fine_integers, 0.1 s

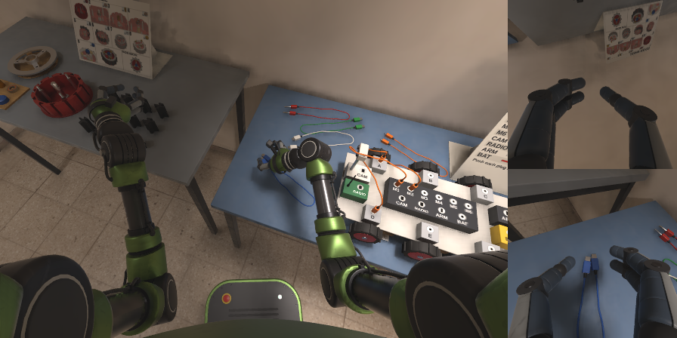R 601 -62 886, 68 35 -65, 64 -72 28, 50, tips 0 -34 146, 12 33 147, -12 33 147. L 648 343 1154, 96 -3 -27, 14 90 40, 21, tips 0 20 145, 12 -18 146, -12 -19 147. Base. Head -1 60. Camera 100 -1 1647, 50 -1 -87, -3 -100 0
60076,-6224,88647,-25631,-11631,-13025,5003,0,-3396,14552,1152,3298,14651,-1151,3337,14689,64751,34254,115444,4244,18024,2784,2118,0,1969,14541,1151,-1830,14636,-1152,-1889,14660,0,0,0,-260,10473

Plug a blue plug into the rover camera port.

60225,-6145,88081,-25565,-11703,-13131,5009,0,-3406,14549,1151,3306,14644,-1152,3346,14683,64753,34264,115447,4248,18036,2782,2101,0,1891,14563,1151,-1767,14629,-1151,-1860,14651,3,-1,0,-262,10473
